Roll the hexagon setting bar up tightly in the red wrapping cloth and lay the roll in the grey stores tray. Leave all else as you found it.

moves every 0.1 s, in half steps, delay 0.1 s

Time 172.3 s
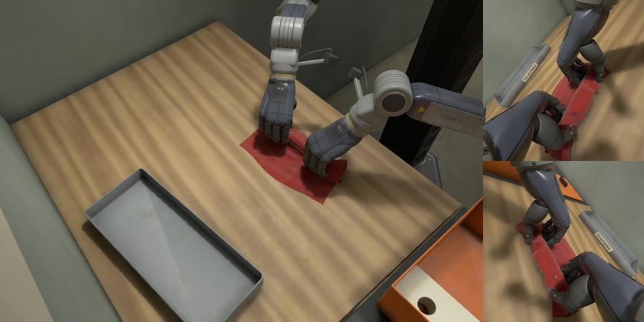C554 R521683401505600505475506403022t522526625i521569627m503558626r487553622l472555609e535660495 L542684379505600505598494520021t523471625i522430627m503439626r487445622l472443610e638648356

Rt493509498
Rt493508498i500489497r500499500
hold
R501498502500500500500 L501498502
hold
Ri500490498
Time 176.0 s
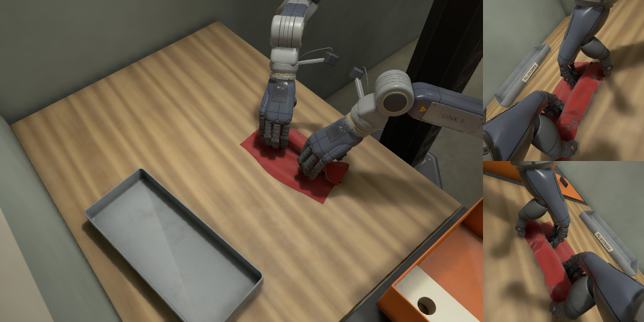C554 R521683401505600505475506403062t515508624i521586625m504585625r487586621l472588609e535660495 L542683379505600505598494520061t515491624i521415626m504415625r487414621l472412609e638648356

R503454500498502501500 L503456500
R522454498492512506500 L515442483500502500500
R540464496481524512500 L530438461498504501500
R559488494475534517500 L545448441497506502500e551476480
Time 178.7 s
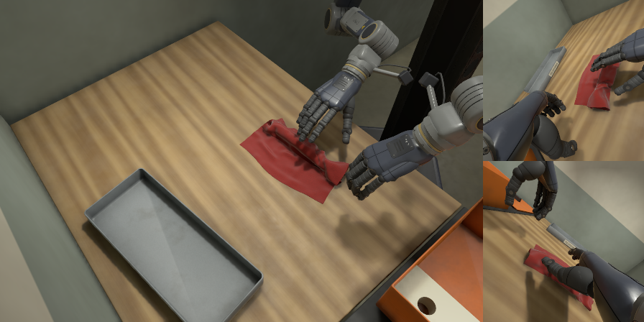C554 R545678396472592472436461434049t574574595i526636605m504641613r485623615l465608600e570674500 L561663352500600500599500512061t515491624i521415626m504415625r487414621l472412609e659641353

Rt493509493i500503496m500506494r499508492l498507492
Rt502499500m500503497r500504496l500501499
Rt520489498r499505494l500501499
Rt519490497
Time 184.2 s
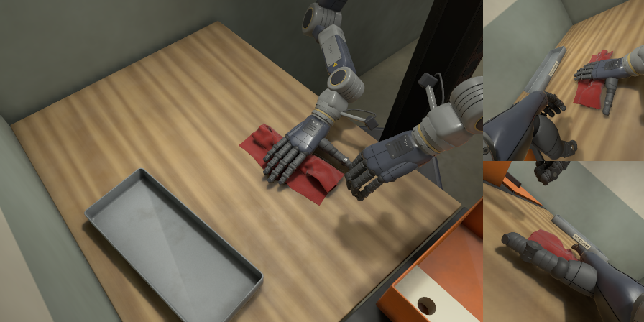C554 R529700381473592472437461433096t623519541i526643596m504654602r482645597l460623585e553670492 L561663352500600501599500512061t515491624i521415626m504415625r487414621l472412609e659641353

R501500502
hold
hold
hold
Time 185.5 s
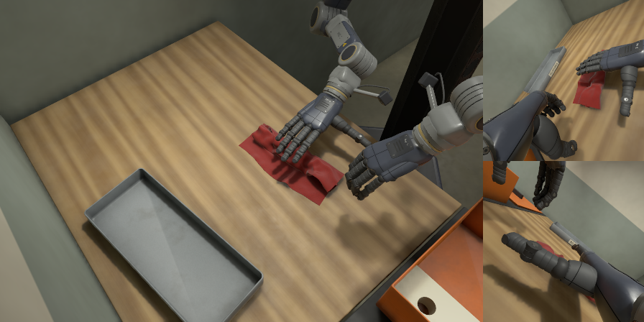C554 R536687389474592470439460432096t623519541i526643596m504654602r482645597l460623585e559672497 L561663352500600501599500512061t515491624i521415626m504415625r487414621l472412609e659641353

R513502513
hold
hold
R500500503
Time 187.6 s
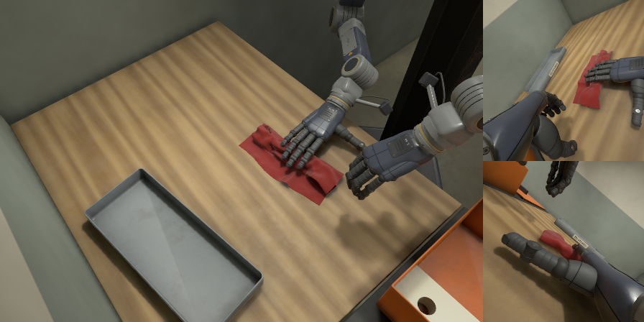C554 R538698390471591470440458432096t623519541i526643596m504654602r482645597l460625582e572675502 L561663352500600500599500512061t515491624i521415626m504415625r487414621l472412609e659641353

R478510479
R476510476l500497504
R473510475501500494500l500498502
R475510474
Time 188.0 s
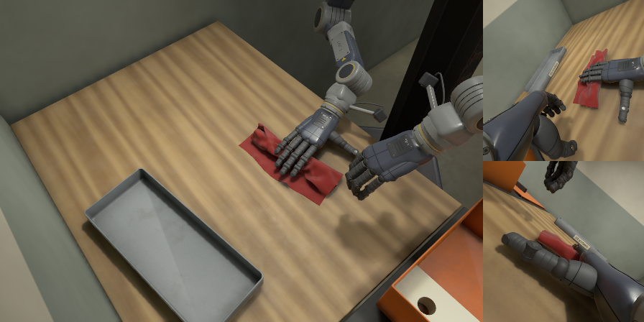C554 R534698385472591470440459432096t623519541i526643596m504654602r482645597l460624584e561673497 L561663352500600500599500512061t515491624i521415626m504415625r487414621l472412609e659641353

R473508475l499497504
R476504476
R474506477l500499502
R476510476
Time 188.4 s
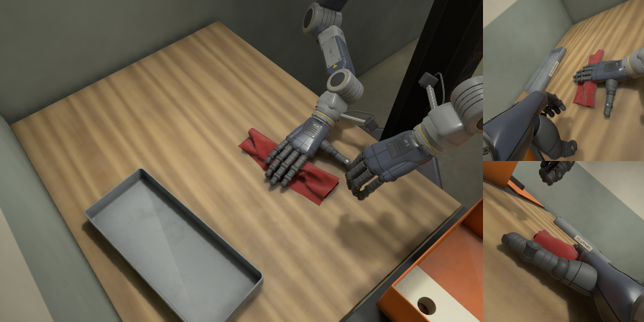C554 R528699379472591470440459431096t623519541i526643596m504654602r482645597l460623585e553670492 L561663352500600500599500512061t515491624i521415626m504415625r487414621l472412609e659641353

R478510479
R483498485l500499500
R489472493l499500500
R498446501l500499500
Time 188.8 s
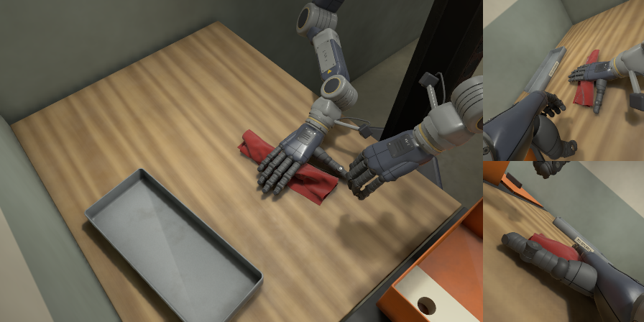C554 R524699375472592471440460431096t623519541i526643596m504654602r482645597l460623585e548667487 L561663352500600500599500512061t515491624i521415626m504415625r487414621l472412609e659641353

R511440514
R500518503500500500500l501500500
Rl500501500
R498516497
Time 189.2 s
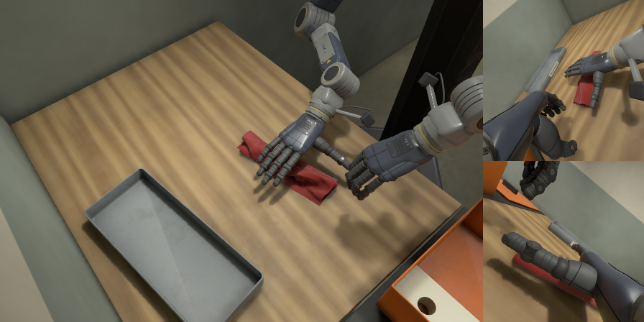C554 R523693375473592471439460431096t623519541i526643596m504654602r482645597l460622585e548667487 L561663352500600500599500512061t515491624i521415626m504415625r487414621l472412609e659641353

hold
Rl499500500
R502490503l500501499
R504470505
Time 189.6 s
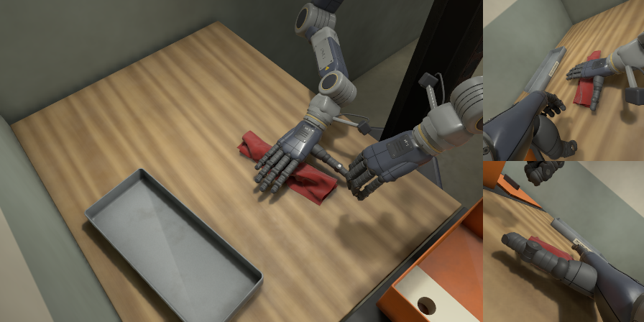C554 R523695374473592471439461431096t623519541i526643596m504654602r482645597l460623585e548667487 L561663352500600500599500512061t515491624i521415626m504415625r487414621l472412609e659641353

R511456514l500501498
R531458536e510510523
R544472549e528518536
R539490543l499503496e536518533
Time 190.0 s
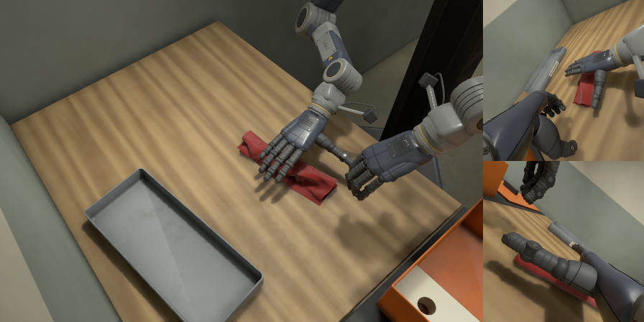C554 R527688378474592471439460431096t623519541i526643596m504654602r482645597l460623585e549668489 L561663352500600501599500512061t515491624i521415626m504415625r487414621l472412609e659641353

R526502530500500500500l499503496e530514525
R514504514
Rl501500500
Rl500499501
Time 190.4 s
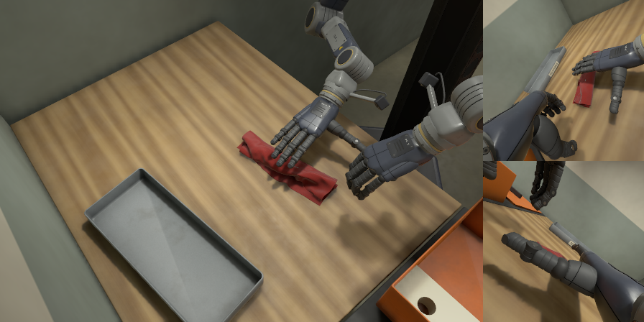C554 R533687384473592470439460431096t623519541i526643596m504654602r482645597l459625582e555671494 L561663352500600500599500512061t515491624i521415626m504415625r487414621l472412609e659641353

Rl500499502
R496502498l500498502
R486510488
R476518476l500501498
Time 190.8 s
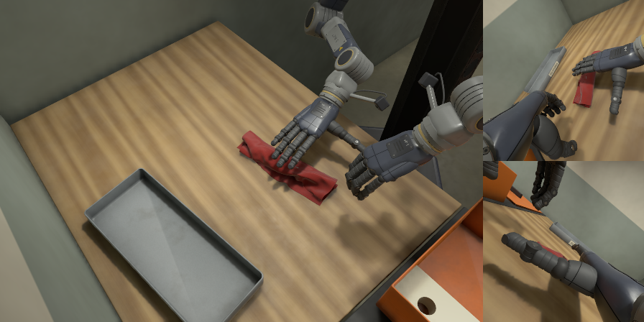C554 R532687384473592471439460431096t623519541i526643596m504654602r482645597l460624584e555671494 L561663352500600500599500512061t515491624i521415626m504415625r487414621l472412609e659641353

R467524468l499503496
R468526469
R478524479l499503496
R489522489
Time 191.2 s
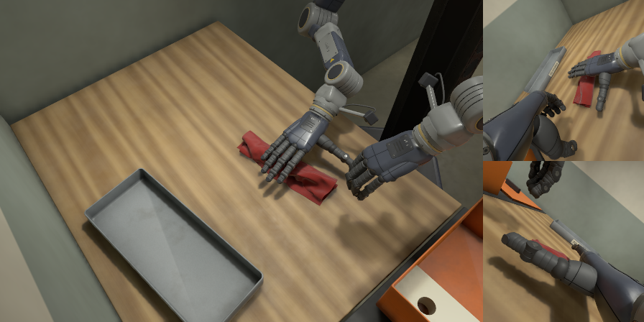C554 R526693377474592471439461431096t623519541i526643596m504654602r482645597l460623585e549668489 L561663352500600500599500512061t515491624i521415626m504415625r487414621l472412609e659641353

R496524498l500502497
R498524501
R500522503
R501520504
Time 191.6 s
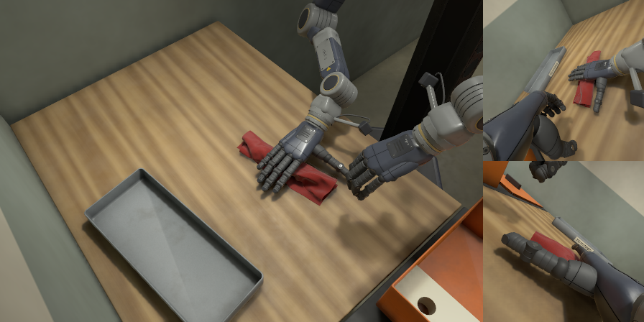C554 R524698375473592470439460431096t623519541i526643596m504654602r482645597l460624584e549668488 L561663352500600500599500512061t515491624i521415626m504415625r487414621l472412609e659641353

Rl499502498
R502514503l499503496
Rl498502496
Rl499500499
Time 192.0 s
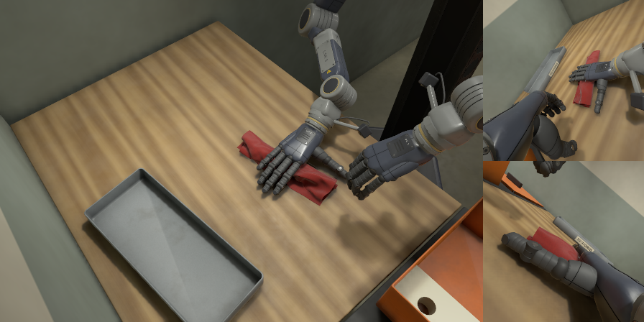C554 R524700375472591470440460431096t623519541i526643596m504654602r482645597l459628579e550668488 L561663352500600500599500512061t515491624i521415626m504415625r487414621l472412609e659641353

Rl499499502
R503508508l500499502
R509508511l500498503
R512506516l501495507
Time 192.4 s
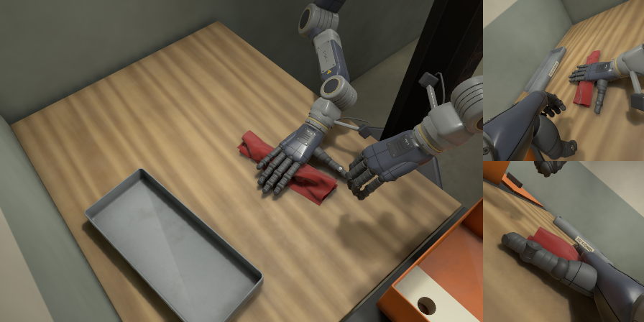C554 R524700375472591470440459431096t623519541i526643596m504654602r482645597l458629577e550668488 L561663352500600500599500512061t515491624i521415626m504415625r487414621l472412609e659641353

R519506521l502493510
R524508527l503492510
R529508531l503492509
R532508534
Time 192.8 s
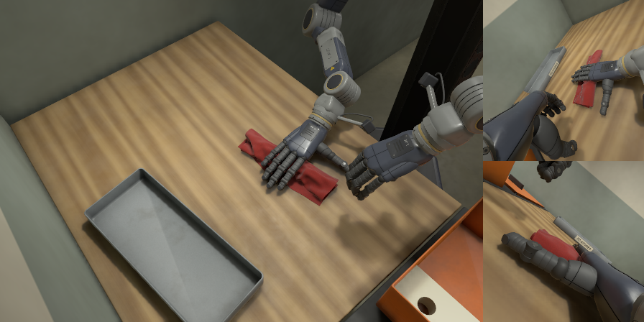C554 R527699379472591470440459431096t623519541i526643596m504654602r482645597l460625583e554670492 L561663352500600500599500512061t515491624i521415626m504415625r487414621l472412609e659641353

R533508535l502494506
R533508535l500497503
R532506534l498500500
R532506534l497501499
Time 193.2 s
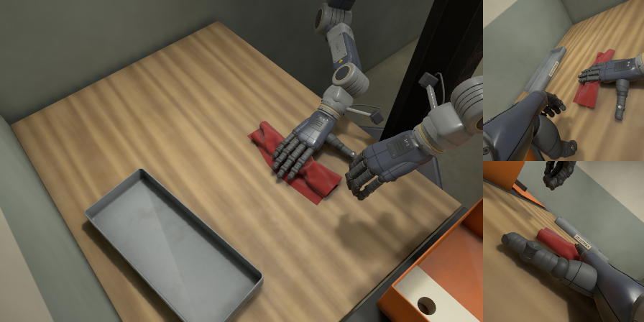C554 R534699386473591470440460431096t623519541i526644595m504654602r482645597l462619589e564674498 L561663352500600501599500512061t515491624i521415626m504415625r487414621l472412609e659641353

R532508534l496502498
R530508532l497502498
R527506527l498503497
R518492519l501501499
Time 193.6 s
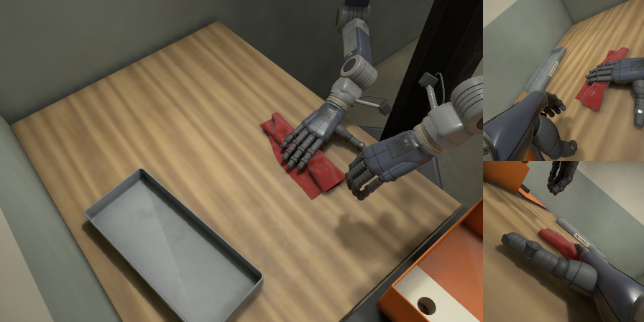C554 R540699392473592470440460431096t623519541i526645595m504654602r482645597l458623584e581675503 L561663352500600501599500512061t515491624i521415626m504415625r487414621l472412609e659641353

R509464511l503500500
R502446506l503502498
R501448504l501502497
R501462502l499502497
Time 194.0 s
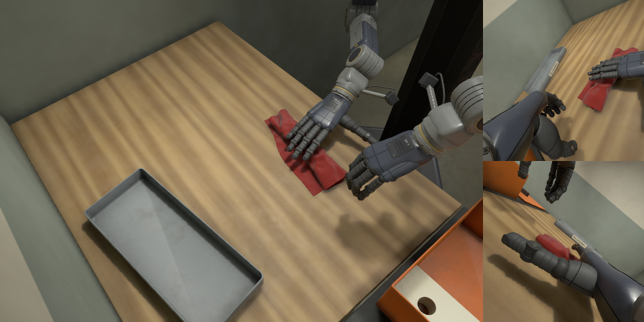C554 R542692394473592471439460431096t623519541i526643596m504654602r482645597l460624585e584675503 L561663352500600501599500512061t515491624i521415626m504415625r487414621l472412609e659641353

R500506503l499499501
Rl500497503
hold
hold
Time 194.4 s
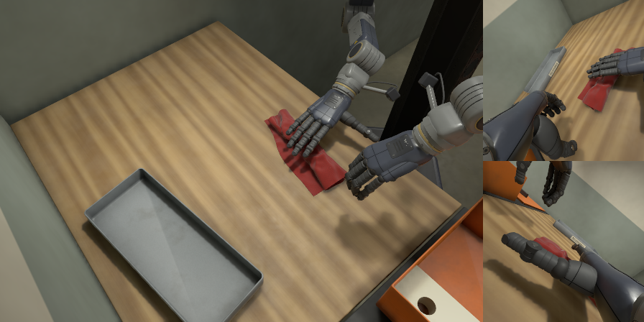C554 R542691394474592471439461431096t623519541i526643596m504654602r482645597l460624583e582675503 L561663352500600500599500512061t515491624i521415626m504415625r487414621l472412609e659641353

hold
R492480509 L489504511500504500500
R478458517502498499500 L477508523500506500500
R455446527513492490500 L466512532500510500500
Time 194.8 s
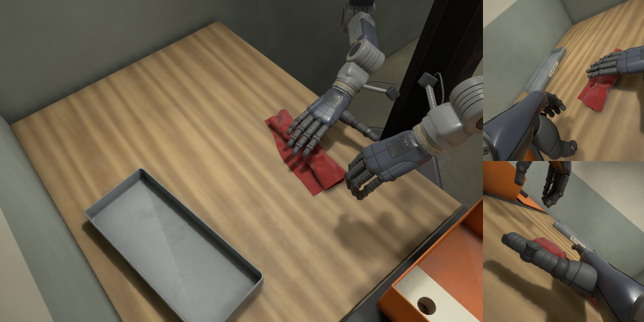C554 R541689395474592471439460431096t623519541i526643596m504654602r482645597l460622585e582675503 L560664353500600501599500510061t515491624i521415626m504415625r487414621l472412609e658641353

R438444538526484482500 L458514538500512500500
R432442543533478477500e352472467 L454516539500512500500
R432442543534476476500e358456462 L456516537498512501500
R448450534528478478500 L466514532498510501500
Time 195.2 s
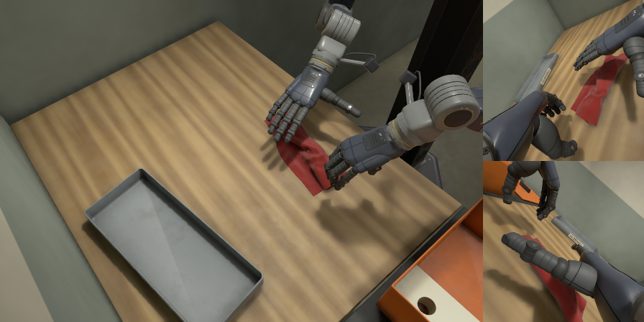C554 R529677403487598484443480420096t623519541i526643596m504654602r482645597l460622585e560673499 L551667360501600501600499502061t515491624i521415626m504415625r487414621l472412609e650642352

R464464526519486485500 L479508525500508500500
R481478515511494491500 L488504514
R494492505505498496500
hold
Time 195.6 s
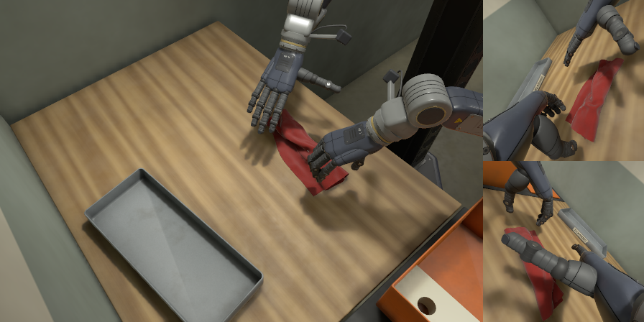C554 R521669409500600499452500412096t623519541i526643596m504654602r482645597l460623585e542665494 L545669365501600500600499496061t515491624i521415626m504415625r487414621l472412609e644642351

R501500502
hold
Rt499496507i500498503m500499501
Rt486483535i498492510m500491509r500497504l500500501
Rt463473558i496477521m500478517r502488511l502496506
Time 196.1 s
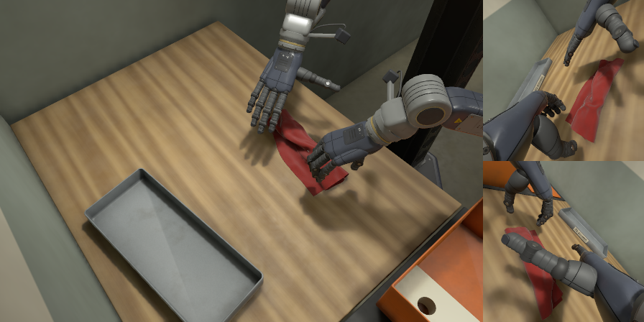C554 R521669409500600500452500412096t623518542i526643597m504653602r482645597l460623585e541664494 L545669365501600500600499496061t515491624i521415626m504415625r487414621l472412609e644642351

Rt435473565i495468523m499464520r503480516l506490511
Rt411484548i497475516m499466514r504473518l509487512
Rt432495525i498483508m500478507r503481511l509487511
Rm500488502r502484507l506491507
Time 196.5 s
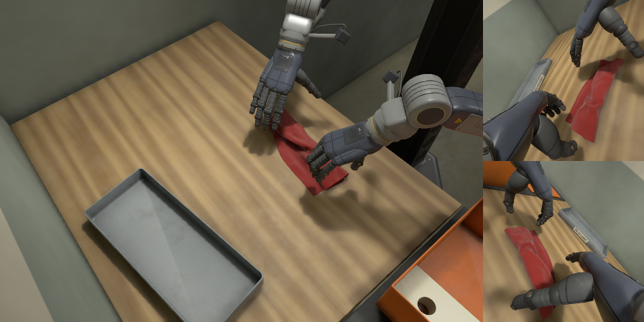C554 R521669409500600500452500412096t560486615i522613621m504619623r485625614l466614595e541664494 L545669365501600500600499496061t515491624i521415626m504415625r487414621l472412609e644642351

Rr501489504
Rt491503501i500496502m500495500r500491502l502496502 Lt500499500i500501500m500501500r500501500l500501500
R499500496t493511501i500484502m500489500r500487501l501492504 L493500508
R496504488t495515501i500483501m500488500r500488500l501491505 L483502514
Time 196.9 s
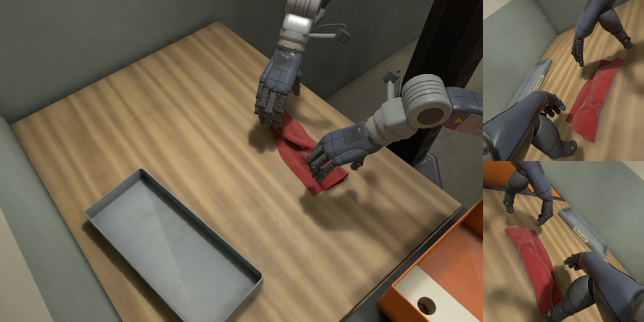C554 R521669409500600500452500412096t520488623i521606624m504607625r487607621l472604602e541664494 L545669365501600500600499496061t515491624i521415625m504415625r487414621l472413609e644642351

R492506483t498514500i500488500m500488500r500488500 L474504515
R490506480t500511500i500492499m500488500r500488500l500493503 L471506515e472494497
R490506477t500505500i500495500m500489500r500490500l500492503 L471506518e473494498
R490508477498498501500t500505500m500495500r500495500l500492502 L472506519e473496501
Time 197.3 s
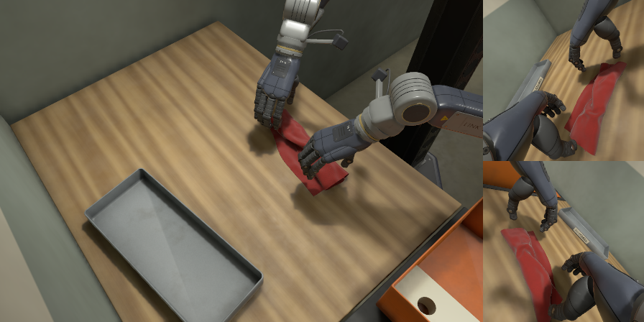C554 R519671405500600500452500412070t515505624i521588625m504592625r487592621l472595607e539663492 L540671368501600500600499496060t515491624i521416626m504415625r487415621l472413609e639641351

R491508479t500502500m500501500r500497500 L472506519e471498502
R492508481t500508500i500496500m500500499 L472506517e471498502
R496508485t500501500i500499500m500499500 L474506515e474500503
R498510491i500501500m500497500 L478508515e478502505
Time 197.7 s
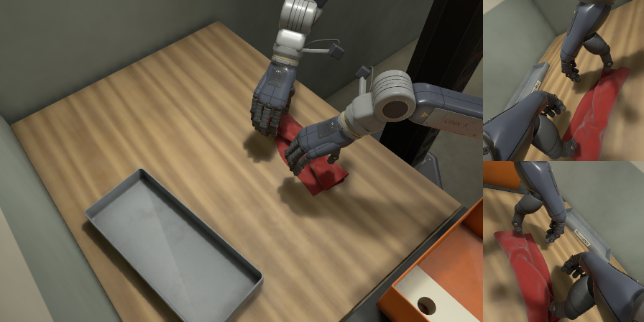C554 R517673400500600500453500412061t515510624i521584625m504587625r487585621l472587609e538662490 L534672372501600500600499496060t515491624i521416626m504415625r487415621l472413609e633640351

R502510496 L487510513e487504506
R503510500 L495512509e495504504
R504510502 L501512507
R502510503 L504512505
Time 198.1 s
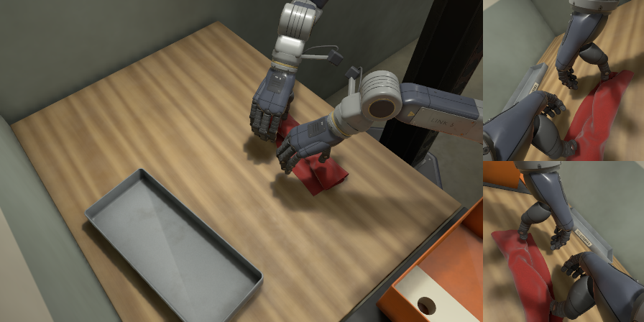C554 R516675398500600500453500412060t515510624i521584625m504584625r487585621l472587609e538662489 L530675374501600500600499496060t515491624i521416626m504415625r487415621l472413609e629641352

R505508503 L505510503
R507504505 L507506505
R511502507 L511502507
R515502509 L516500510
